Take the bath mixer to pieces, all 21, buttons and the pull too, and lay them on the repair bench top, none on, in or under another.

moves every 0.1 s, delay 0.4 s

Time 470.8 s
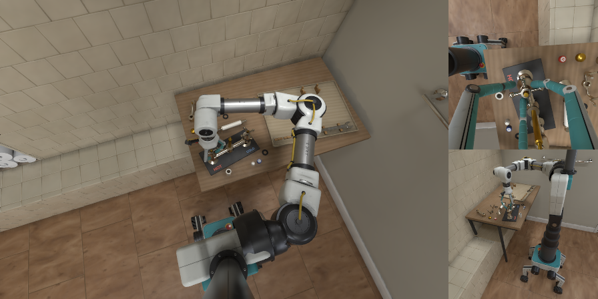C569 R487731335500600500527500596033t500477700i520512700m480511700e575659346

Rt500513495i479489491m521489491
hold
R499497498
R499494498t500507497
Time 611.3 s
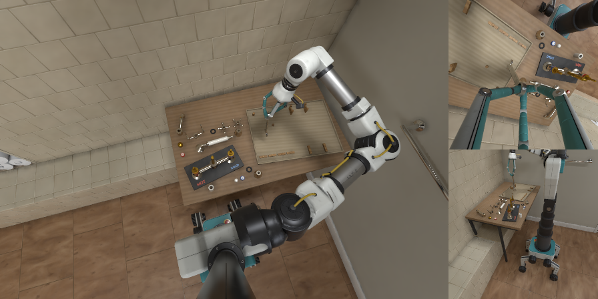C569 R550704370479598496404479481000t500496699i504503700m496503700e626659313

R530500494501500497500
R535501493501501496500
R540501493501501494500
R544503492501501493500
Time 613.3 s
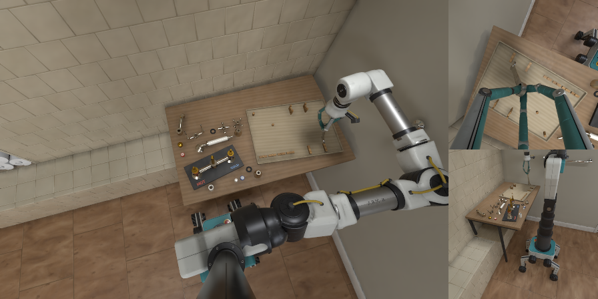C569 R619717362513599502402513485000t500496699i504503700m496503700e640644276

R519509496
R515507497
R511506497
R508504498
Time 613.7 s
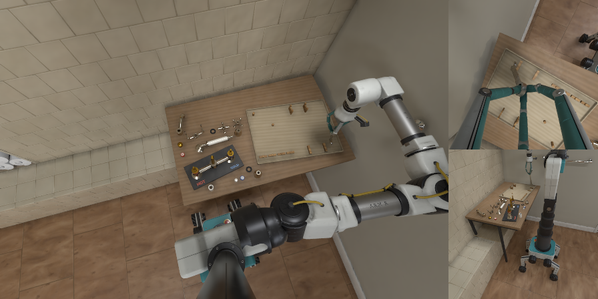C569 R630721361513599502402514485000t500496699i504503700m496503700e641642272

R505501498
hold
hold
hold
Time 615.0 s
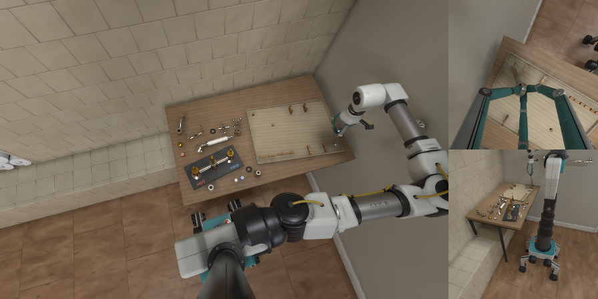C569 R637727361514599502402514485000t500496699i504503700m496503700e641642272

R479511496
R475514495
R471517494
R468521494
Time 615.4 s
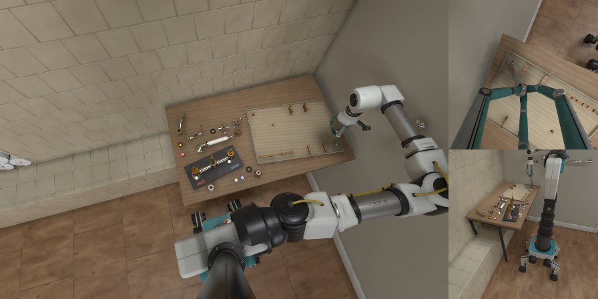C569 R635731362514599502402514485000t500496699i504504700m496503700e641643273

R467525494t500512496i484490493m515491493
R467528495500500499500t500508497i490493495m510494495
R469529495t500506498i491494496m508495497
R472531495
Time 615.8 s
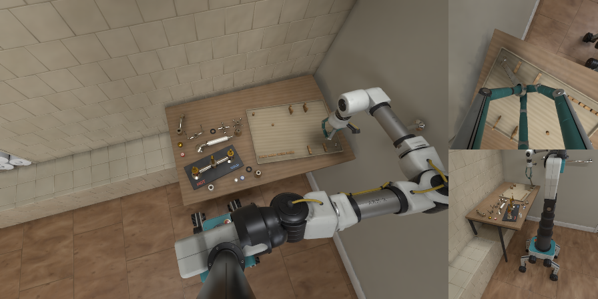C569 R626737360515599502402515486000t500496699i504503700m496503700e640644275

R475532495
R477532495
R480532496
R482530496t500508497m510494495
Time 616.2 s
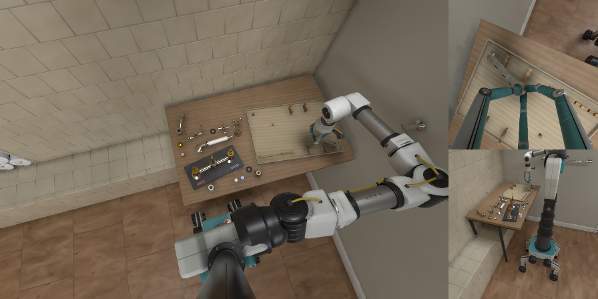C569 R616747359516599502402516486000t500496699i504504700m495503700e640646280

R485528497501500499500t500509497i489493495m511493495
R488526497t500510496i487492494m513493494
R491525497t500511496i485491493m514492494
R493521498t500512495i483490492m516491492
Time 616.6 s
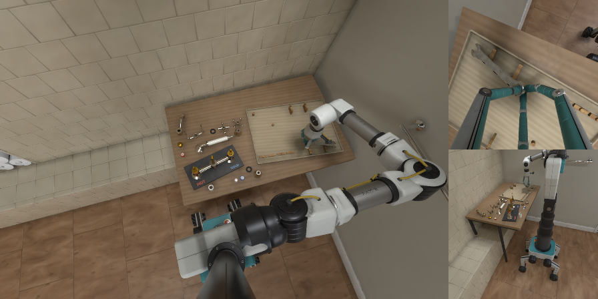C569 R609758358516599502402516486000t500497699i504503700m495503700e639650286

R495517498t500513495i482489491m518490492
R496512498
R497510498t500512495
R498507499
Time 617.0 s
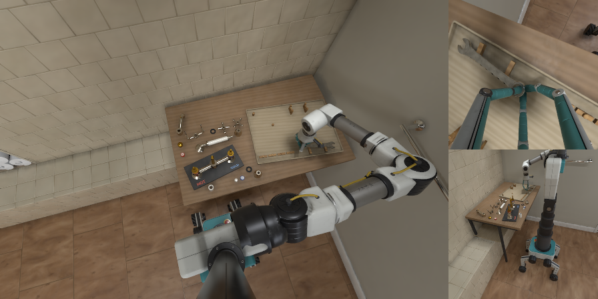C569 R606767357517599502402517486000t500498699i504502700m495502699e637653290

R498505499500500499500t500508497i486492494m513493494
Rt500502500i495497498m505498498
Rt500495501i502501500m498502500
R498498499t500490500i506504499m493504500
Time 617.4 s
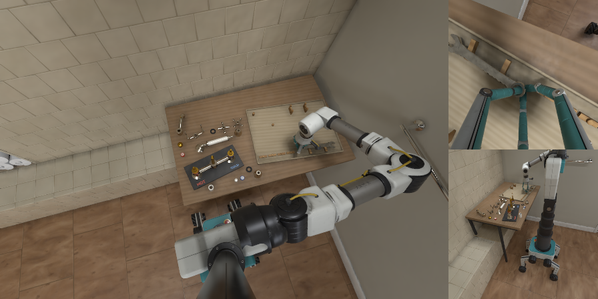C569 R605772357517599502402517486000t500498698i504502700m496502699e637655291

Rt500490500i507504499m493504500
hold
hold
Rt500498500
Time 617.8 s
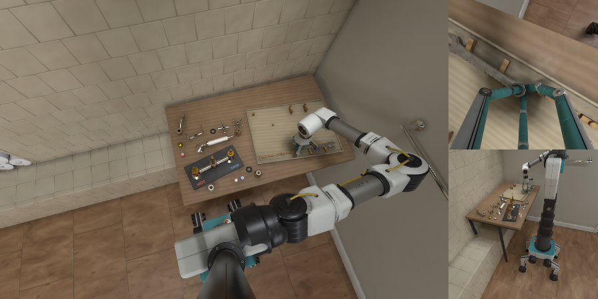C569 R605772357517598502403518486003t500492699i507504700m493504700e637656292

hold
R499498498
R498498498
R497497498t500499501
R496498498
hold
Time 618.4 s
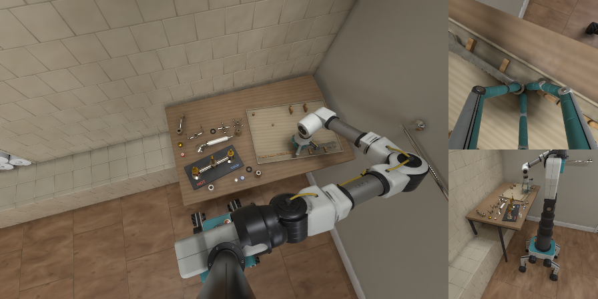C569 R605772357517598502403518486016t500486699i513507699m488507700e637656292

Rt500501500
R499498499
R499498499
hold
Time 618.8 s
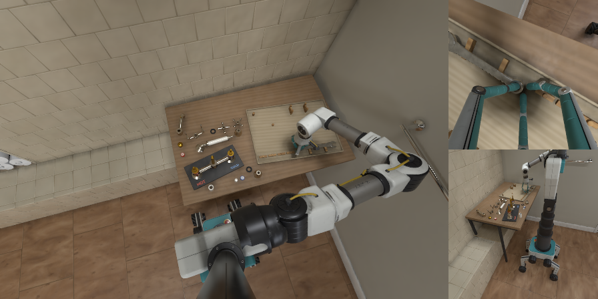C569 R604772357517598502403518486017t500485700i513507699m488507700e637656292

hold
R500497499
R501495499
R501492499
R501489499
R502486499
R503483499500499500500t500498500i502501500m498501500
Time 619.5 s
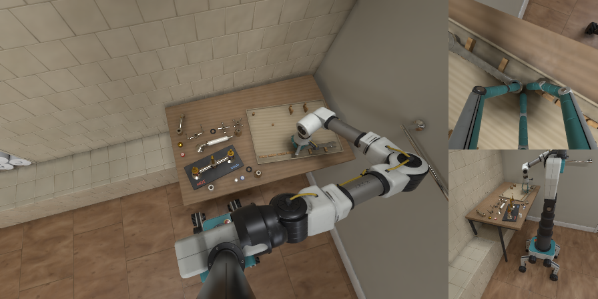C569 R604771357517598502403518486016t500486700i513507699m488507700e637656292

R504483499500494502500t500492500i507504500m493504500
R505483500499488505500t500487500i511506500m489506500
R509484500498482508500t500486500i512507500m488507500e506490482
R514484501497477510500
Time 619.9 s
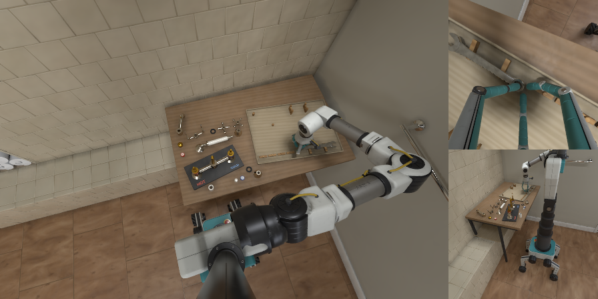C569 R605768357517598502403518486017t500485700i513507699m487507700e637654290

R519484501496473512500
R523485502494470514500
R528487504492467514500
R530490505490465514500
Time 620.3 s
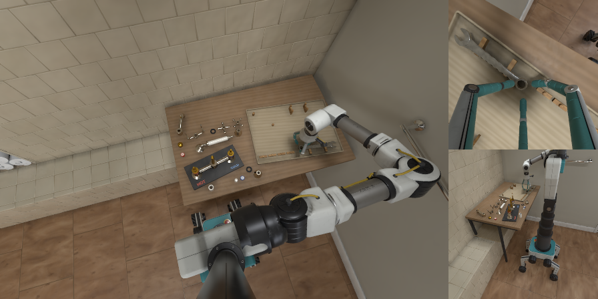C569 R607763357510599503406510469047t500469700i526515700m474515700e639650285

R532493506488463514500
R532496506486462513500
R531500506485462511500
R528504506484462509500
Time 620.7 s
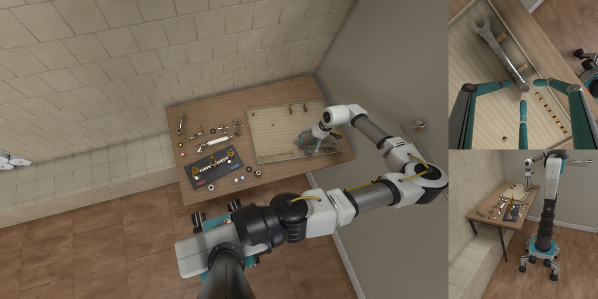C569 R615759358495600494423492437050t500468700i527515700m473515700e639649283

R523507505484464507500
R519509504484466505500
R514511503486468503500
R509512502487471501500
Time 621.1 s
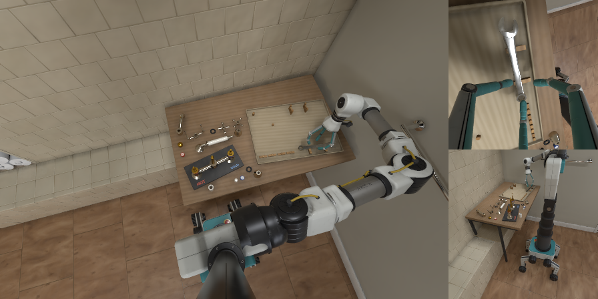C569 R625758359487596474458471414050t500468700i527515700m473515700e636657294

R504512502489475499500
R501510501491480499500
R500506500495487499500
R500502499498493499500
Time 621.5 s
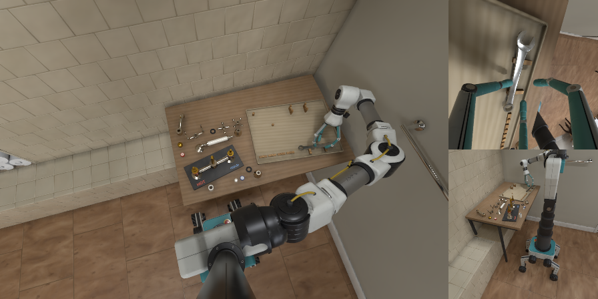C569 R631762359496589454494454411050t500468700i527515700m473515700e628666307

hold
hold
hold
R499500498
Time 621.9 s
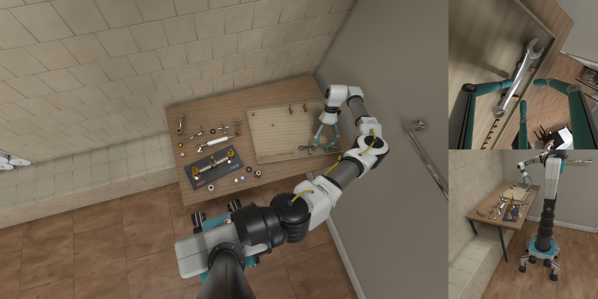C570 R633765359505585447509447416050t500468700i527515700m473515700e624670313

R499502498
R500504497e496502505
R500505497
R500505497
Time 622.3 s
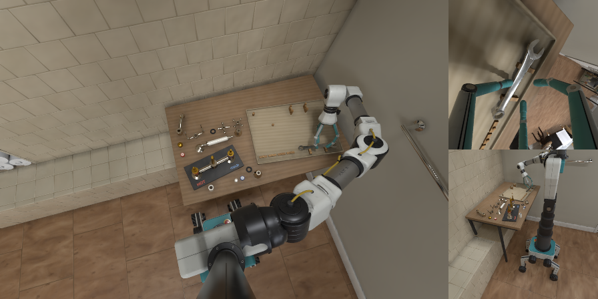C569 R633765359506585447509447416050t500468700i527515700m473515700e624670313

R499505497
R499504497
R499503498
R499502499
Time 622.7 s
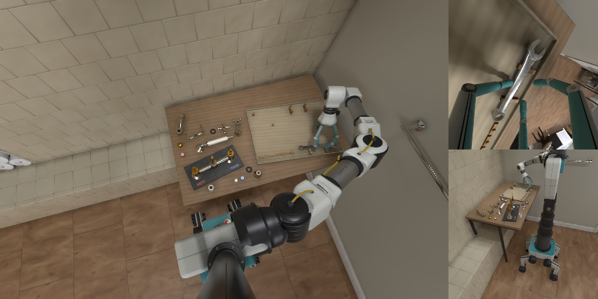C569 R633767359506585447509447416050t500468700i527515700m473515700e623670314

R499501499
R499501499
R499501498
R499501498
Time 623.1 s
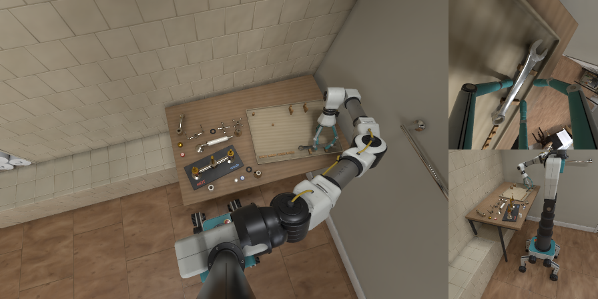C569 R633769359506585447509447416050t500468700i527515700m473515700e623671314

R499498498
Rt500499500
hold
hold
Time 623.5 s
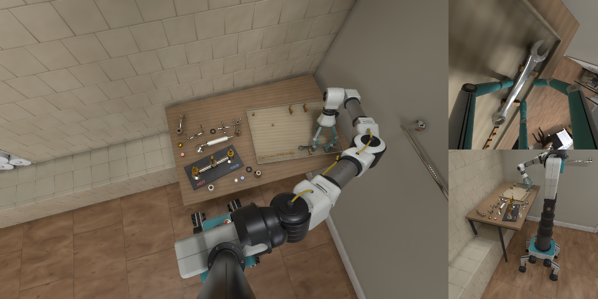C569 R633769359506585448509447416049t500469700i527515700m473515700e623671314

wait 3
R499499497
R499499495
R500499493
R500498492
R500498492
R500498493
R500497495
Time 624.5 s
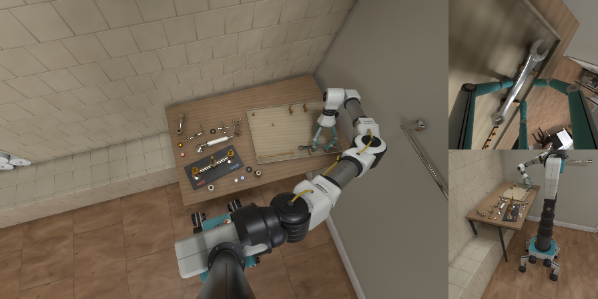C569 R633769358506585448509447416049t500469700i527515700m473515700e624670313

R499496496
R499495497
R499494497
R499494497t500501499
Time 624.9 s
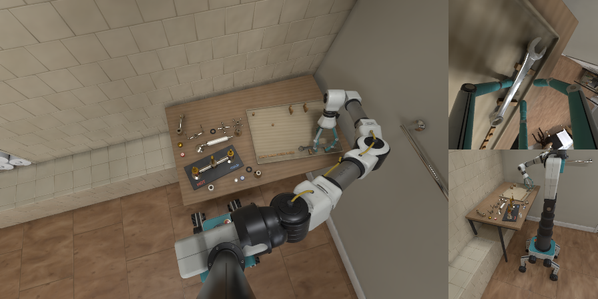C569 R633769356506585448509447416050t500468700i527515700m473515700e625670312

R500494496
R500494495
R500493495t500501500
R499493494
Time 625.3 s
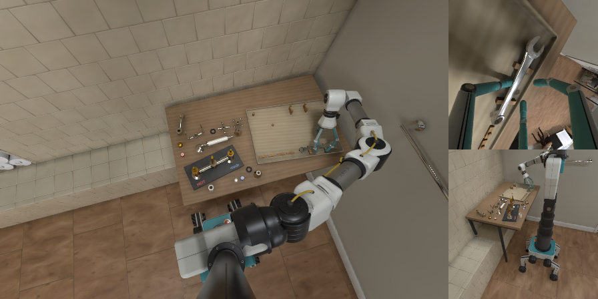C569 R633768355506585448509447416050t500468700i527515700m473515700e625669311

R499494494t500502500
R499495493
R500495493
R500496492
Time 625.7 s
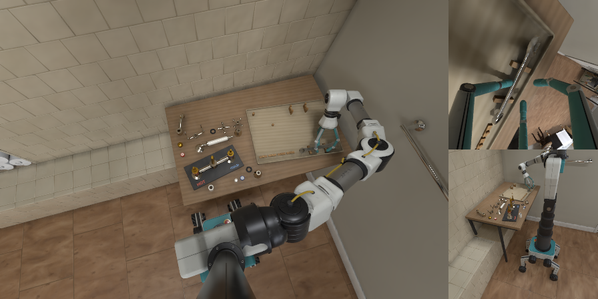C569 R634767354506585448509447416050t500468699i527515700m473515700e626668309

R500496492
R500497492t500500501
R500498492t500499500
R500498493t500499500
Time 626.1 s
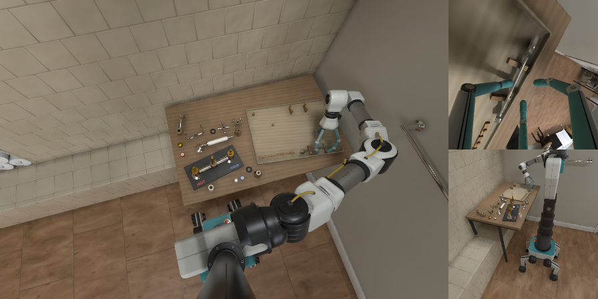C569 R634765353506585448509447416049t500469699i527515700m473515700e628667308

R500498494
R499495496
R499492497
R499488499
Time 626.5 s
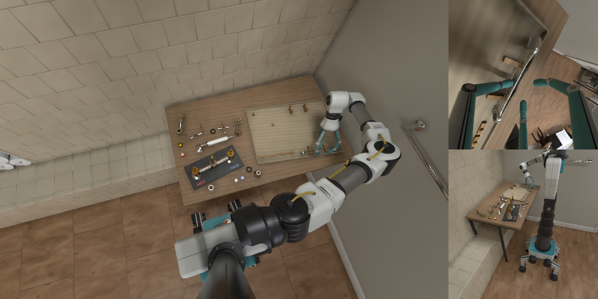C569 R634765350506585448509447416049t500469699i527515700m473515700e629666306

R499485501
R499487501
hold
hold
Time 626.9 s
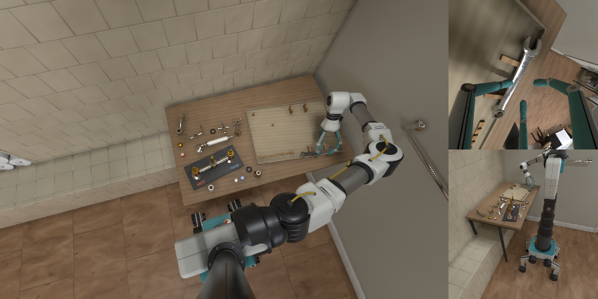C569 R634763350506585448509447416049t500469699i527515700m473515700e630665305

hold
hold
R499498498503500500500i499500500m501499500
R499498497506500501500t500507499i491495498m510494498
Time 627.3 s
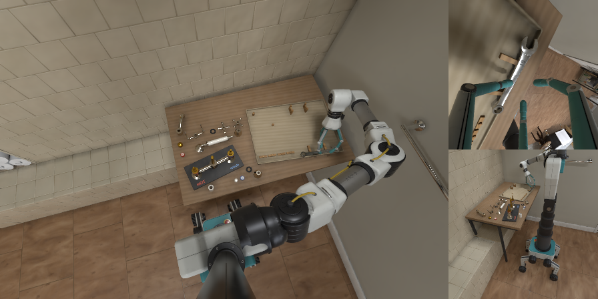C569 R634760350506585448509447416049t500469699i527515700m473515700e630664305

R500498496512500501500t500502500i498499500m503499500
R500499495517500502500t500505499i494497499m506497498
R500500493522500503500t500500501i502501501m497502501
R500501492525500503500
R500503492525500503500
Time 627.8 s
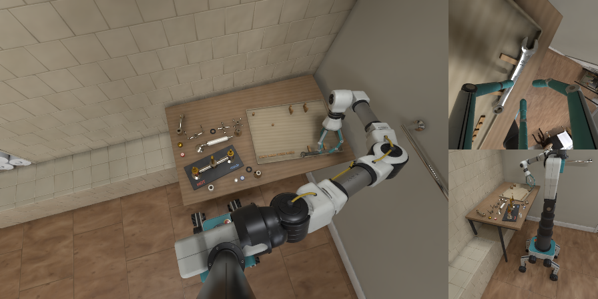C569 R634761350506588452510452413038t500473699i522513698m479512699e632662301

R500505492524501503500
R500508493521501503500
R500510494517501503500
R500511495512500502500
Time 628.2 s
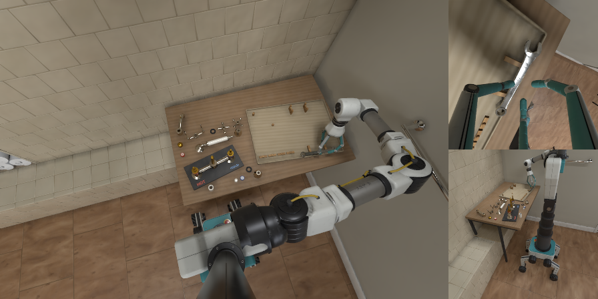C569 R634762350503597477511477403041t500473700i523513699m477514700e638652286

R499512497
R499512498
R499511499
R499506500
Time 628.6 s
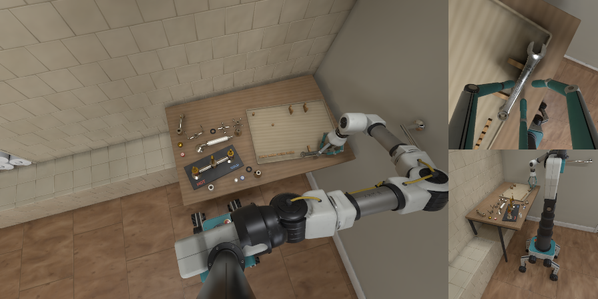C569 R635766350501600497511497401041t500473700i523514699m477514700e640645276

R499502502
R499500504
R498499506
R498499508
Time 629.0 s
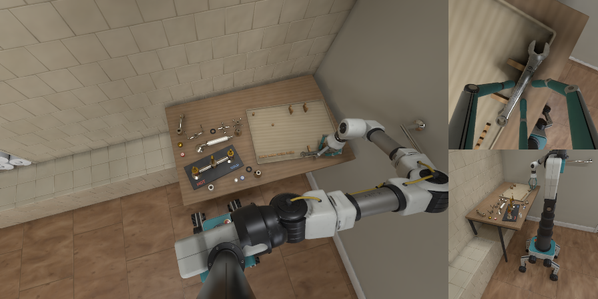C569 R635770350500600500511500401041t500473700i523514699m477514700e640645277

R497499509
R497500511m500495499
R496500512m500492499
R497501511
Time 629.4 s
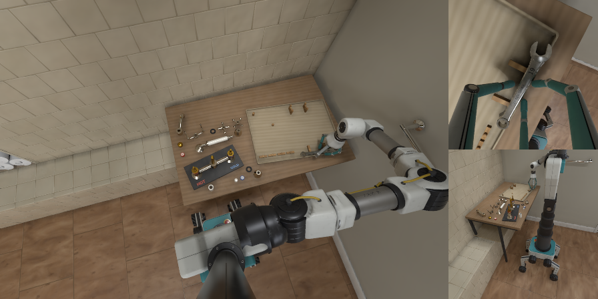C569 R634770352500600499511499401043t500473700i523515699m476517700e640646278

R497501509m500490499
R497501508m500489499
Rm501487499
R498500504i501500501m501486499
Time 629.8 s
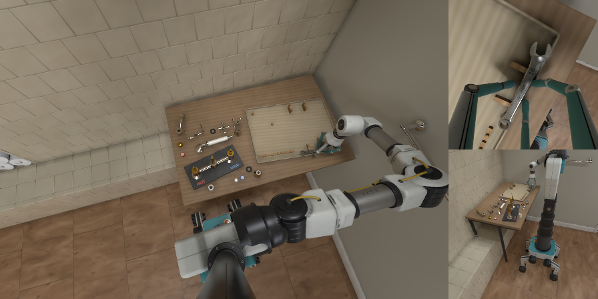C569 R634770355500600499511499401044t500473700i523513699m476520700e640648281

R498498501t500503500i499499501m500489500
R496495500i497499501m502491500
R495493500m503492499
R494491500t500504499i496498499m503492498
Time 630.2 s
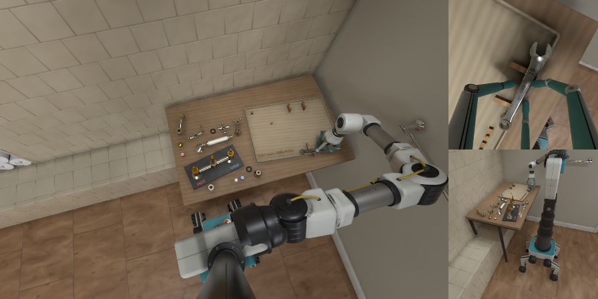C569 R634770357500600499511499401044t500473700i523513699m476520700e640649282

R495491499t500500499i500499500m502496500
R497493498t500499500m501499500
hold
hold
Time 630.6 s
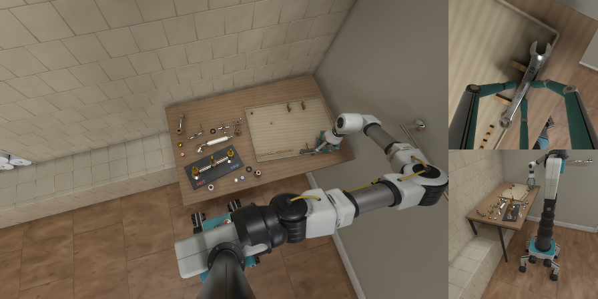C569 R633769357500600500511500401035t500477700i520512700m479512699e640648281

hold
R495498498
R491497496498500500500
R483495493496500500500
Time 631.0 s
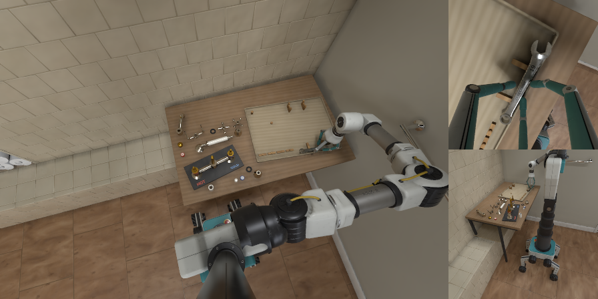C569 R632768357500600500511500401035t500476700i521511700m480511699e640648280

R476494491495500499500
R468493489493500499500
R464494487492500499500
R463496486492500499500
R465498486493500499500
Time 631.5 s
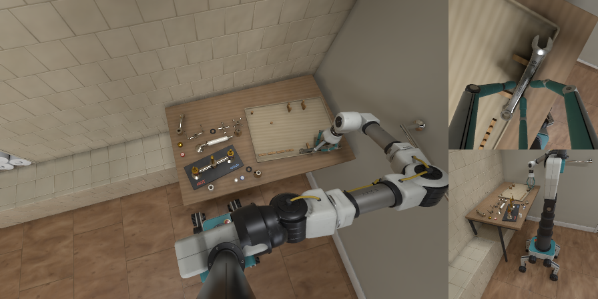C569 R628767355500600496511496401035t500476700i521511700m480511699e640648281

R470499488
R477500490
R485503492
R491505495
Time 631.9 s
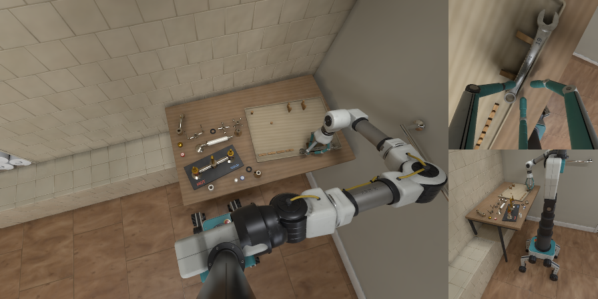C569 R617766350502599488511488401035t500476700i521511700m480511699e639650284

R496507497
R498508498
R499507498
R499505499
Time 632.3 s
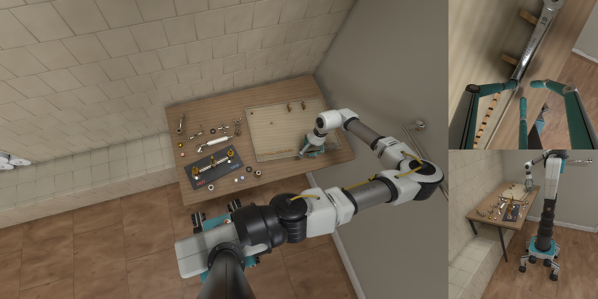C569 R611767348502599486511486402035t500476700i521511700m480511699e639650285

R499502502
R499500505
R498499508
R498499510
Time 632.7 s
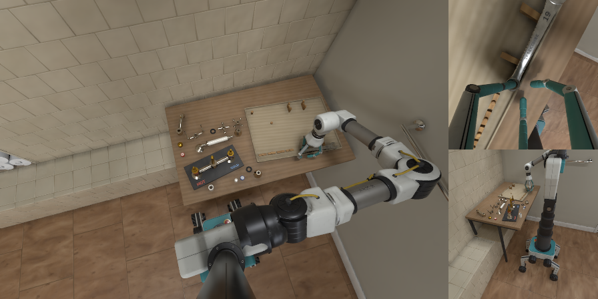C569 R610770347502599486511486402035t500476700i521511700m480511699e638651286

R497499512
R498499513
R498498513
R498498514
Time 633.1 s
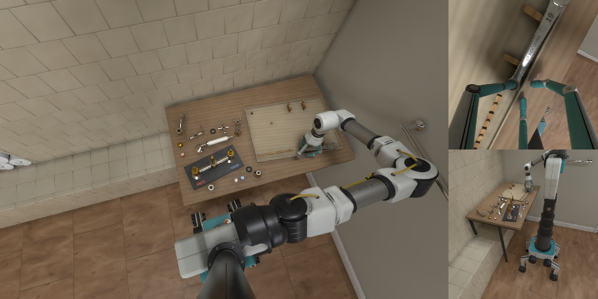C569 R610770350502599486511486402034t500476700i521511700m480511699e638653288

R498498514
R498498513
R499498510
R499498508
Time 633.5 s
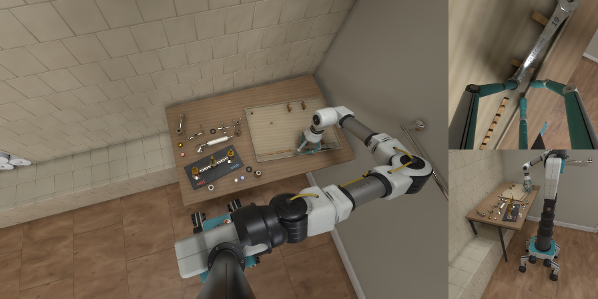C569 R610770354502599486511486402034t500476700i521511700m480511699e637655291

R499498504
R499497500
R499494498
R500491497
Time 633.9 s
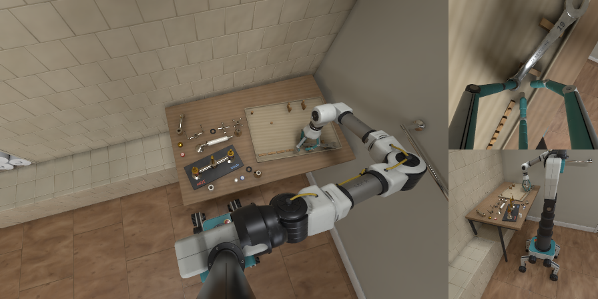C569 R609770358502599486511486402034t500476700i521511700m480511699e636657293

R502488498501500500500
R505488498502500500500
R512490498503502500500
R518493498504505501500
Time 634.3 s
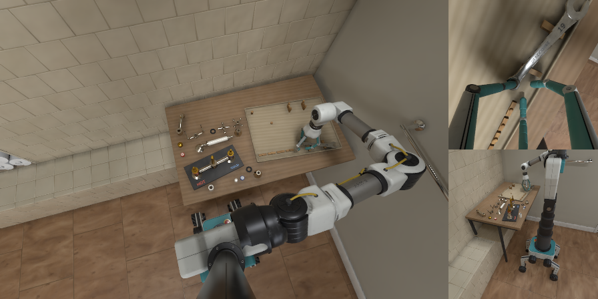C569 R609769359502599486511486402034t500476700i521511700m480511699e636657293

R525495499505507501500
R530497499506509500500e506492485
R533498499506510500500e505494484
R533500499506510500500
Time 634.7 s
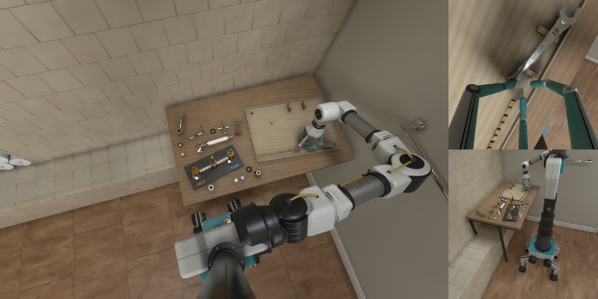C569 R613766359501599489509489401034t500476700i521511700m480511699e637654290

R529502498505509500500
R523502499505507500500
R515501499
R509500499502503500500
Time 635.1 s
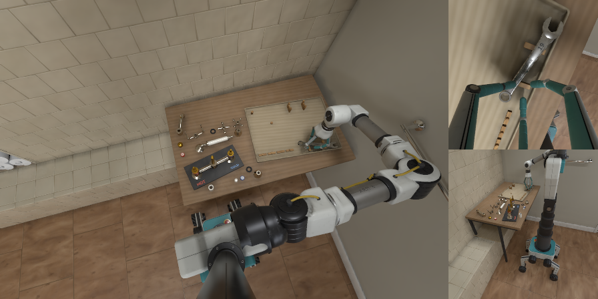C569 R623765359500600495498495400034t500476700i521511700m480511699e639651284

hold
hold
hold
hold
